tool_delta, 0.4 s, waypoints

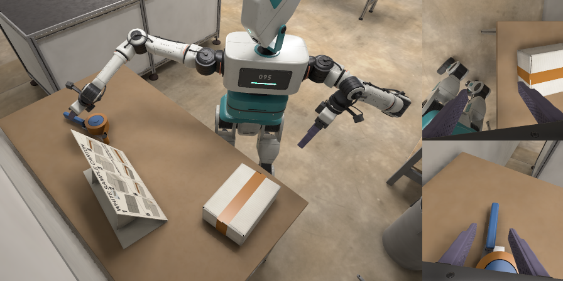R -622 969 943, -59 75 30, 45 0 89, 64. L 399 828 691, -29 96 -3, -59 -20 -79, 100. Base. Camera 1853, 2 78 63, 100 -3 0

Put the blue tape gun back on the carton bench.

R527499427500500500500 L500500500500500500500 B500500500
